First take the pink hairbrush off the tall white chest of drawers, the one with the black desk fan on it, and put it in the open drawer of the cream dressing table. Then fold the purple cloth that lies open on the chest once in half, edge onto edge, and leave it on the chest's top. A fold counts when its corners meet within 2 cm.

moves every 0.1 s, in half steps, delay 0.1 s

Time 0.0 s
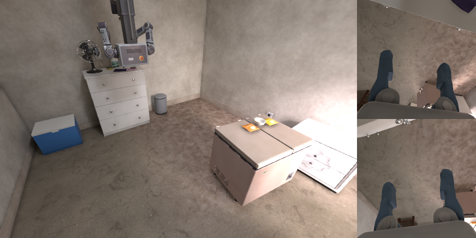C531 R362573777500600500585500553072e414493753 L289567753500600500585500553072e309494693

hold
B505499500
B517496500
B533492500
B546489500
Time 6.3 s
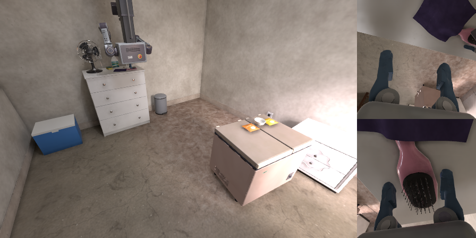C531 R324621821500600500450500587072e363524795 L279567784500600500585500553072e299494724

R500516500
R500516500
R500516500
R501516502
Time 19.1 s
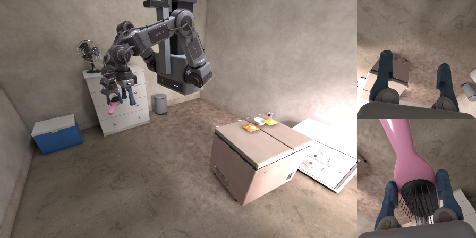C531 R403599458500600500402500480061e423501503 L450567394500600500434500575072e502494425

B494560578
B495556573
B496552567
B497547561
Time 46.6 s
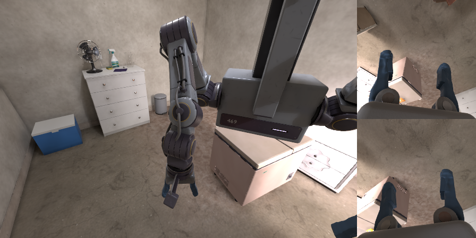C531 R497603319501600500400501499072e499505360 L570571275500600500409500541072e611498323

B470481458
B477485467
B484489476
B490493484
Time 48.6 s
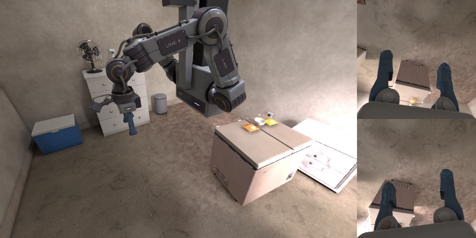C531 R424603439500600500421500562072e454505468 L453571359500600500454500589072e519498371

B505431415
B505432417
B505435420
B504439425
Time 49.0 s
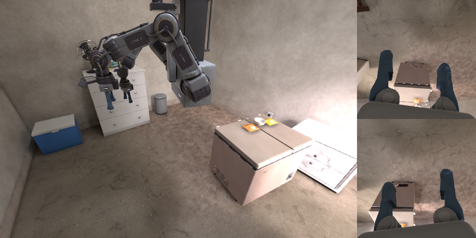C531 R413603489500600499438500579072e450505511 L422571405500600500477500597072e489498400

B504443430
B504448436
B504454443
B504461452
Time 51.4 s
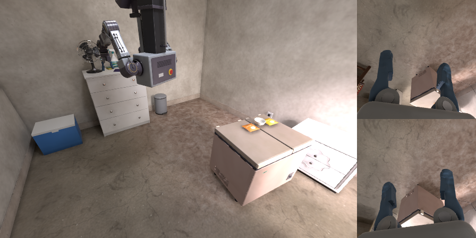C531 R411603637500600500521500598072e455505623 L352571576500600500560500580072e395498522

B564472416
B561473418
B558474422
B555476427
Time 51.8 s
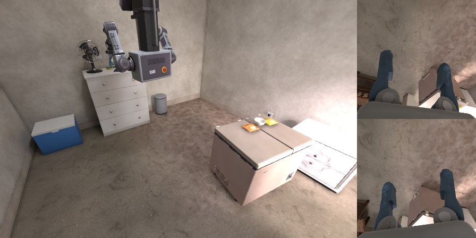C531 R422603670500600500544500590072e461505647 L350571625500600500578500563072e379498563

B551478433
B547481439
B541483446
B535486454
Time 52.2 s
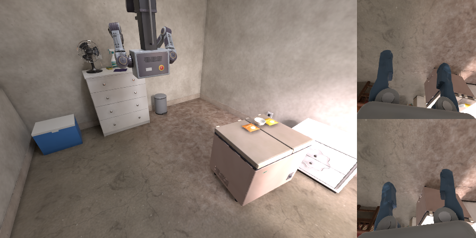C531 R436603694500600500560500580072e471505664 L357571664500600500588500547072e373498599

B528489463
B521492472
B514495482
B507498491
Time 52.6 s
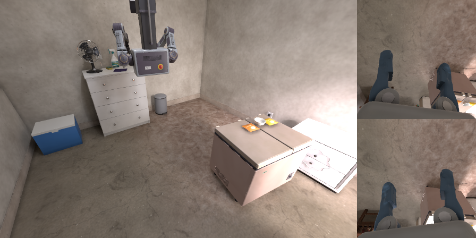C531 R445603706499600500568500574072e478505673 L364571683500600500592500538072e373498619

hold
hold
hold
hold
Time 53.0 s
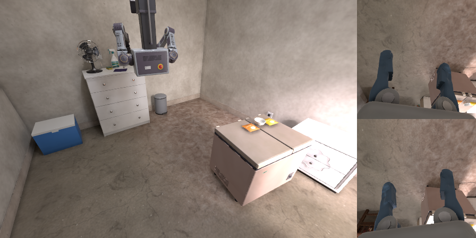C531 R446603706500600500568500573072e478505675 L364571685500600500593500537072e373498622

hold
B503501500
B508502500
B516505500
B524507501
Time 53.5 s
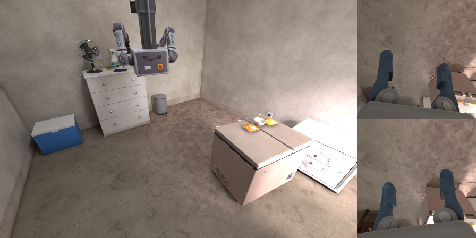C531 R445603707500600500568500573072e478505676 L364571685500600500593500537072e372498623

B532509501
B538511501
B545513501
B550515501
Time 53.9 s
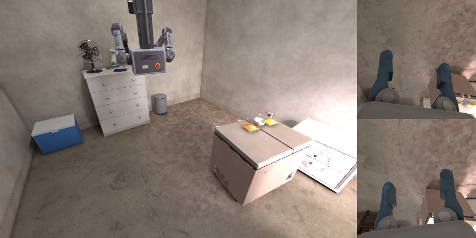C531 R438603717500600500568500573072e470505685 L356571695500600500593500538072e365498632

B556517501
B560518501
B564519502
B567520502
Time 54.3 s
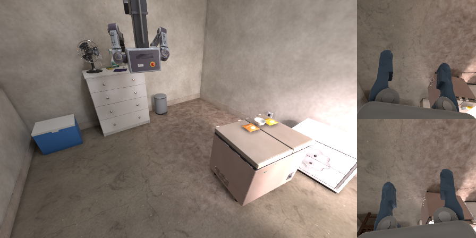C531 R422603735500600500568500573072e455505704 L341571713500600500593500538072e350498650

B570521502
B572521501
B573521501
B573521502
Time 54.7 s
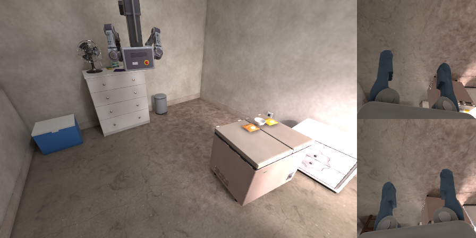C531 R403603759500600500568500574072e436505727 L322571736500600500592500538072e331498673

B572521502
B571521502
B568521501
B565520501
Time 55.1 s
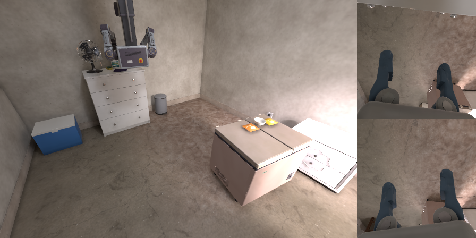C531 R383603783500600500567500574072e416505752 L302571760500600500592500539072e312498697

B561518501
B557516502
B552515502
B547514501
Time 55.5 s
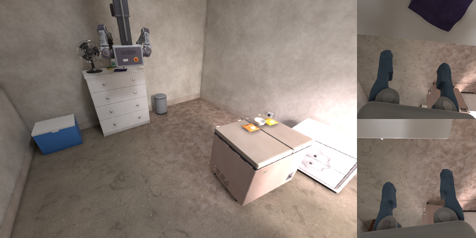C531 R366603804500600500567500574072e399505772 L285571780500600500592500539072e295498718

B540512501
B533510501
B526508501
B519505500
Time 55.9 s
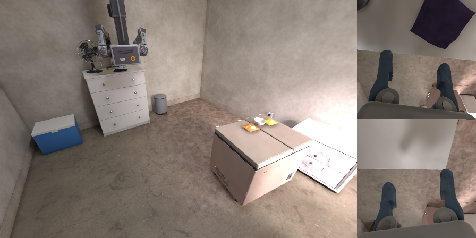C531 R354603818500600500567500575072e387505786 L273571794500600500592500539072e283498731

B511503500
hold
hold
hold
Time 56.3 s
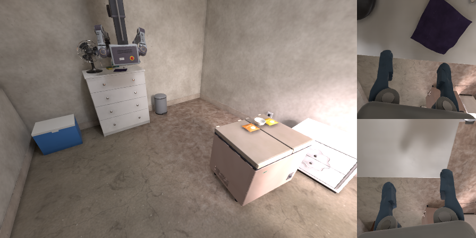C531 R350603822500600500567500575072e383505791 L269571798500600500592500540072e279498735

hold
hold
hold
R486500501500494500460 L505510506500514500460
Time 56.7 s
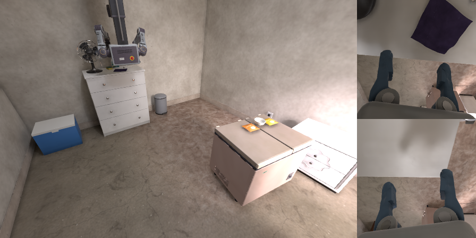C531 R351603822500600500567500575072e383505791 L269571798500600500592500540072e280498735

R472500503500486500500 L510520513500526500500
R460500507500480500500 L512530519500538500500
R456500508500478500500 L513536523500542500500
R458500507500478500500 L511536524500542500500
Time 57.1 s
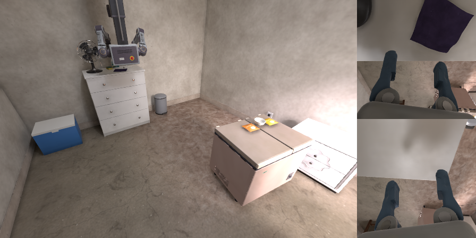C531 R346603822500600500561500579056e381506791 L271574800500600500596500526056e280499737

R456500505500478500500 L511536524500542500500
R458502504500478500500 L508536524502542499500
R459502506500478500500 L507536525502542499500
R458502507501478502500 L504536525500542500500
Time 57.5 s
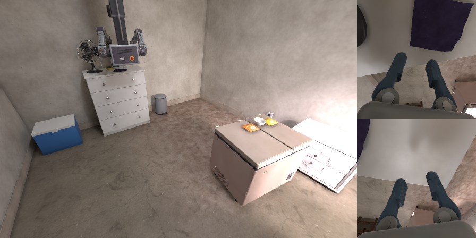C531 R339603823500600500551500586032e375508791 L272580804500600500600500503032e282502742

R456502505501478502500 L504534525500542500500
R454502505501478502500 L501534524501542502500
R455502504500478500500 L500534523502544499500
R456504505500478500500 L500534523502542499500
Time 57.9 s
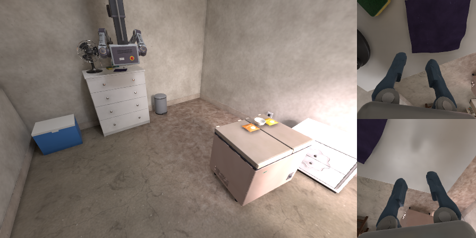C531 R332604824500600500540500592032e370510791 L273586808500600500598500479032e282506748

R458504507500478500500 L497534522502542499500
R458504507500480500500 L497536522501542502500
R459504506500480500500 L495536524501542502500
R458504504500478500500 L497536522500544500500
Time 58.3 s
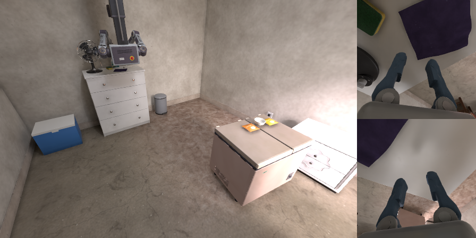C531 R325604825500600500529500596032e365512791 L272592812500600500590500457032e283510752

R458506504501478502500 L497536522500542500500
R458506504501478502500 L495534519500542500500
R459508506501478502500 L493534520500542500500
R459508506500478500500 L493534520503542500500
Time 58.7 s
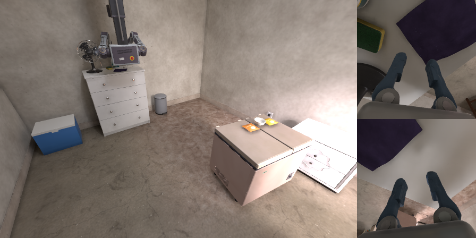C531 R319605826500600500517500599032e360516791 L272597815500600499577500437032e283515757

R458510507500478500500 L494536522502542499500
R459512506500478500500 L493536520503542500500
R458516504501478502500 L495536519500542500500
R461520505501478502500 L493538518501544502500
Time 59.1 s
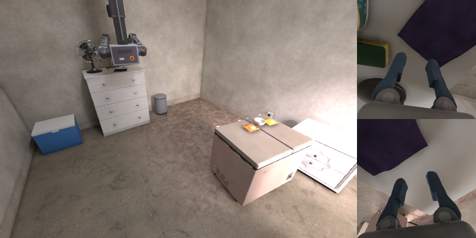C531 R312607827500600500505500600032e355520791 L271603819500600500560500420032e283520760

R462524506500478500500 L494540515500542500500
R468526507500478500500 L494542512500542500500
R472530506500478500500 L496542511500542500500
R479534506501478502500 L496542508501542502500
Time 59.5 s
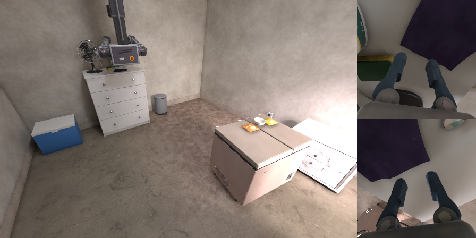C531 R306611828500600500492501600032e350525791 L270610821500600499540499408032e282526764

R487534502501480502500 L499540506503540500500
R491526502501486502500 L500528503502530499500
hold
L498506501500506500500
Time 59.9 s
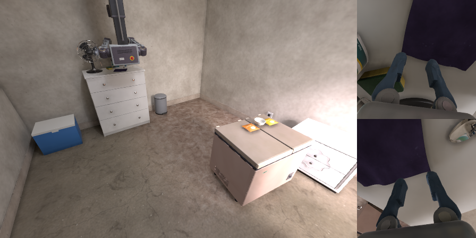C531 R304616829500600500482500598032e348530791 L269615822500600500520500402032e283531766

hold
hold
hold
R499510498 L500510500
R499522498 L500520500
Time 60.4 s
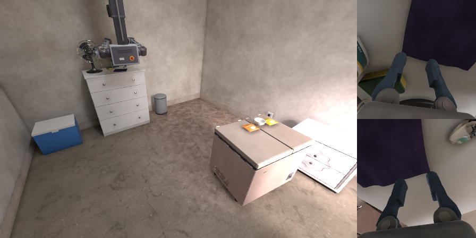C531 R304616829500600500482500598032e348531791 L269616822500600500519500402032e283532766

R499532498 L500530500
R499534498 L500534500
R499534498 L500538500
R499532498 L499536498
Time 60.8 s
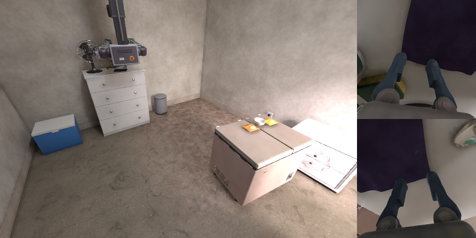C531 R304621828500600500482500598032e347533792 L269620822500600500519500402032e282534767

L499526498
R500512500
hold
L500502500
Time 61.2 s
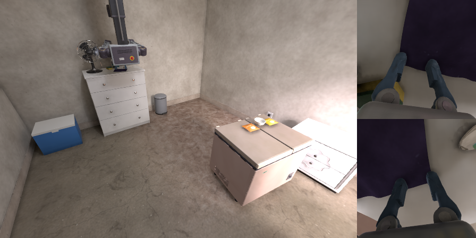C531 R304624828500600500482500598032e346536793 L269624822500600500519500402032e282537768

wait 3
R500502500 L500502500
R500506500 L500504500
R500508500 L500508500
R500508500 L500508500
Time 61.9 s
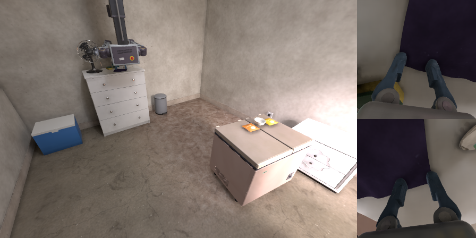C531 R304625828500600500482500598032e346536793 L269625822500600500519500402032e282538768

R500506500 L500508500
R500506500 L500508500
R500508500 L500508500
R500508500
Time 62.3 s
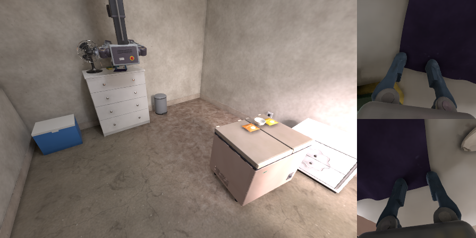C531 R304626828500600500482500598032e346537793 L269626822500600500519500402032e282538768

hold
L500506497
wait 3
R502508499500500500490 L502506499500500500490
R502506499
hold
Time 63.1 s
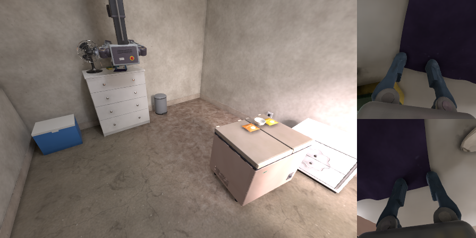C531 R303626829500600500482500598031e346537793 L269626822500600500519500402032e282538768

R500504497 L500504497
L500504497
L500506497
R500506497
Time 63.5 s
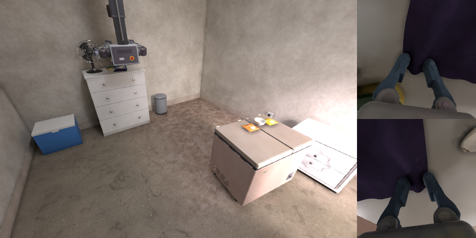C531 R303626829500600500482500598022e346537793 L269626822500600501519501402022e282538768

hold
hold
hold
hold
hold
hold
hold
hold
hold
hold
hold
hold
hold
hold
hold
hold
hold
hold
hold
hold
L500508497
hold
L500506497
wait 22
R500506497500500500490 L500506497500500500490
hold
hold
hold
L500506497
hold
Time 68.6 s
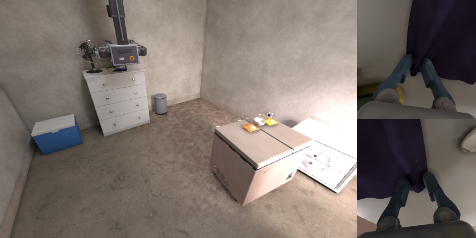C531 R303626829500600500482500598022e346537793 L269626822500600501519501402012e282538768

hold
R502506499 L500506497
hold
hold
hold
hold
hold
L500508497
hold
L500506497
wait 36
R502504499500500500494 L500508497498500501494
R502506499500500500494 L500506497498500501494
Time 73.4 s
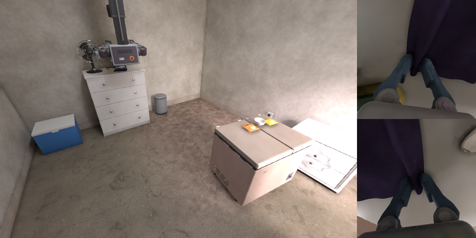C531 R303626829500600500482500598012e346538793 L269626822500600501519501402012e282538768

R502506499500500500494 L500506497500500500494
hold
hold
L502506499
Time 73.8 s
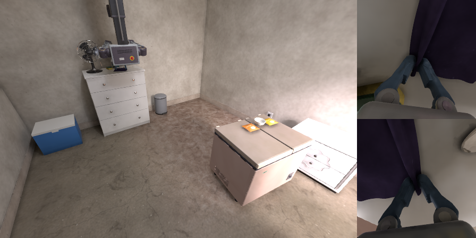C531 R303626829500600500482500598004e346538793 L269626822500600501519501402003e282538768

R500506497
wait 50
Re508510511
Re513516520
Re517524525
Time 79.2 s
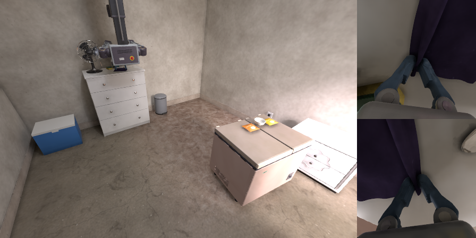C531 R303626829500600500482500598004e346538793 L269626822500600501519501402003e282539768

Re513530523
Re510534520
Re506538518
R503500498 L500502497
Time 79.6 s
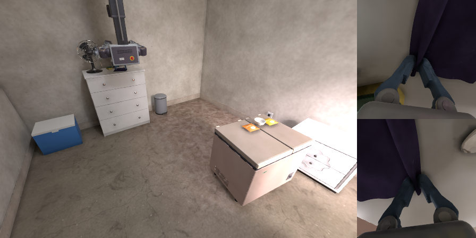C531 R303626829499600500482500598004e348541797 L269626822500600501519501402003e282539768

R503494498 L500496497
R502488496502500499500 L501490494
R502480496506500501500 L502482493506500501500
R501476494511500502500e512478503 L502476493511500502500
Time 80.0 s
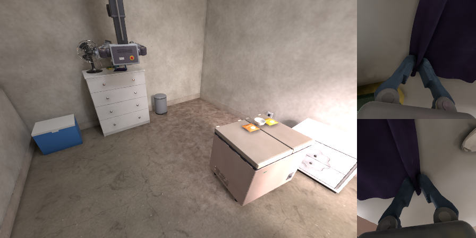C531 R304626828500600500481500598004e349544798 L269626822500600501519501402003e282538768

R501474492514500502500 L504474492515500504500
R500476487517500502500 L505476486517500502500
R502476486518500504500 L505476484518500504500e517450479
R502478483520500503500 L504478482520500503500
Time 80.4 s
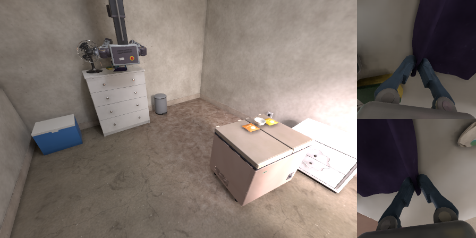C531 R304622827499600507482493598004e352539799 L269622820499600508519508402003e285532766

R505480481521500504500 L503480480521500504500
R504482479522500503500 L501482479521500504500e510454477
R506484478524500505500 L502484476522500506500
R505486476525500503500 L503486475524500505500e505460474
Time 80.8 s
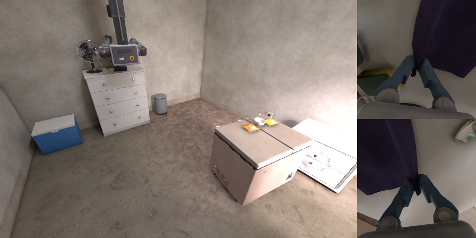C531 R304618824496598519482481596004e354534799 L270618817497598519519520404003e288524763

R506488475524500505500 L507488472524500505500
R507490472524500505500 L507492472524500505500e502468476
R508494471524500505500 L507494472524500505500
R505496476520500503500 L504498479518500504500
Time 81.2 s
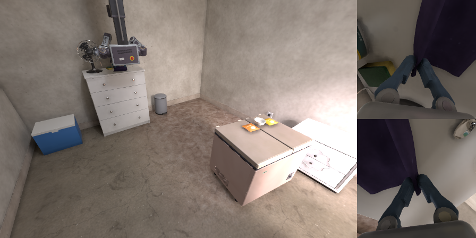C531 R305616820494595532483468593004e355530798 L271616813494595532518533407003e289518759

L502500486e497490492
R501500494
hold
hold
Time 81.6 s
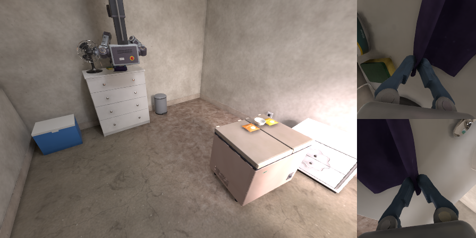C531 R306616817493591540483460590003e354528796 L271616810492592540517540410003e289515757

hold
hold
R500504490508500501500 L502502493508500501500
R503506480515500504500 L504504485517500502500e494494495
R504508472521500504500 L505508476524500505500e488492494
